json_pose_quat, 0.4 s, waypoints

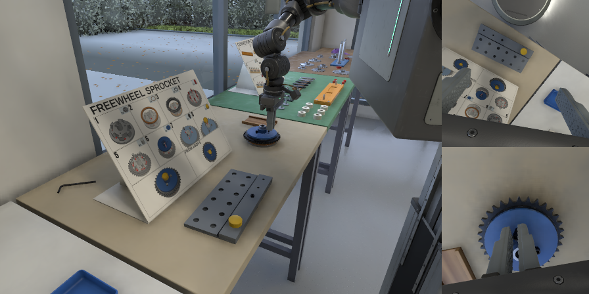R 311 -405 944, 0 0 -100, 30 95 0, 9. L 316 16 1345, 0 0 -100, 0 100 0, 110. Base. Camera 296 588 1358, 17 -87 -45, -98 -19 0
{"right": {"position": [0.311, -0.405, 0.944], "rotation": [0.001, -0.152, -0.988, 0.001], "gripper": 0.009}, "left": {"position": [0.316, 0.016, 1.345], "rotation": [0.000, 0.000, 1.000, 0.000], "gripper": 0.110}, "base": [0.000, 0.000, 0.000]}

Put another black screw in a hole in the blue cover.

{"right": {"position": [0.311, -0.404, 0.930], "gripper": 0.000}}
